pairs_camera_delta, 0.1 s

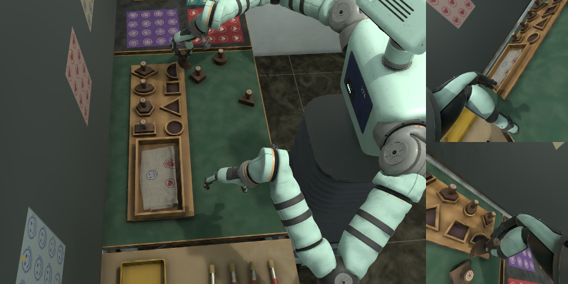R -102 -296 1324, -3 54 84, -97 -23 11, 15, tips 13 24 104, 18 51 105, 3 53 105. L 37 121 1057, -3 54 84, 98 16 -6, 81, tips 13 10 103, 18 -89 104, 3 -90 106. Base. Camera 1095, 3 -53 -85

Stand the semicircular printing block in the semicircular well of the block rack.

R: position x=-9 y=-4 z=+2 rotation rx=+0.1 ry=+3.7 rz=+6.6 grip=-15 thumb thumb_x=+1 thumb_y=+14 thumb_z=-4 index index_x=-1 index_y=-8 index_z=-3 middle middle_x=+0 middle_y=-6 middle_z=-2 | L: position x=+0 y=+0 z=+0 thumb thumb_x=+0 thumb_y=+0 thumb_z=+1 index index_x=+0 index_y=+0 index_z=+0 middle middle_x=+0 middle_y=+0 middle_z=+0 | base forward=+0 left=+0 turn_left=+0.0
